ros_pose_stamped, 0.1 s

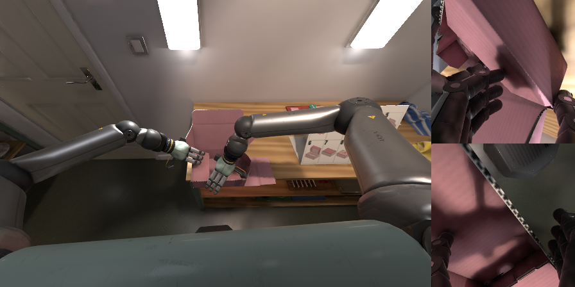R 393 -38 857, -11 27 -96, -82 52 24, 126, tips 0 -75 144, 23 71 147, 0 71 146, -23 69 147. L 476 49 918, 4 -72 -69, 69 52 -49, 69, tips 0 79 143, 23 -8 146, 0 -8 147, -23 -7 147. Base. Head -4 54. Camera 124 -3 1503, 59 -4 -81, -7 -100 0
right_pose: {position: {x: 0.3934, y: -0.0383, z: 0.8569}, orientation: {x: -0.467, y: 0.872, z: 0.147, w: 0.013}}
right_gripper: {position: 0.1261}
right_thumb: {thumb_x: 0.0000, thumb_y: -0.0755, thumb_z: 0.1441}
right_index: {index_x: 0.0230, index_y: 0.0711, index_z: 0.1467}
right_middle: {middle_x: 0.0000, middle_y: 0.0707, middle_z: 0.1463}
right_ring: {ring_x: -0.0230, ring_y: 0.0691, ring_z: 0.1473}
left_pose: {position: {x: 0.4761, y: 0.0486, z: 0.9180}, orientation: {x: 0.337, y: 0.857, z: -0.354, w: 0.165}}
left_gripper: {position: 0.0691}
left_thumb: {thumb_x: 0.0000, thumb_y: 0.0791, thumb_z: 0.1428}
left_index: {index_x: 0.0230, index_y: -0.0075, index_z: 0.1459}
left_middle: {middle_x: 0.0000, middle_y: -0.0077, middle_z: 0.1469}
left_ring: {ring_x: -0.0230, ring_y: -0.0068, ring_z: 0.1466}
base: {forward: 0.0000, left: 0.0000, turn_left: 0.000}
head: {pan: -0.068, tilt: 0.941}

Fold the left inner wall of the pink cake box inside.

right_pose: {position: {x: 0.3952, y: -0.0386, z: 0.8507}, orientation: {x: -0.463, y: 0.872, z: 0.159, w: 0.004}}
right_thumb: {thumb_x: 0.0000, thumb_y: -0.0739, thumb_z: 0.1441}
right_index: {index_x: 0.0230, index_y: 0.0710, index_z: 0.1468}
right_middle: {middle_x: 0.0000, middle_y: 0.0711, middle_z: 0.1466}
right_ring: {ring_x: -0.0230, ring_y: 0.0662, ring_z: 0.1484}
left_pose: {position: {x: 0.4738, y: 0.0486, z: 0.9095}, orientation: {x: 0.275, y: 0.885, z: -0.333, w: 0.177}}
left_gripper: {position: 0.0630}
left_thumb: {thumb_x: 0.0000, thumb_y: 0.0733, thumb_z: 0.1453}
left_index: {index_x: 0.0230, index_y: -0.0091, index_z: 0.1478}
left_middle: {middle_x: 0.0000, middle_y: -0.0076, middle_z: 0.1470}
left_ring: {ring_x: -0.0230, ring_y: -0.0071, ring_z: 0.1468}
base: {forward: 0.0001, left: -0.0001, turn_left: 0.000}
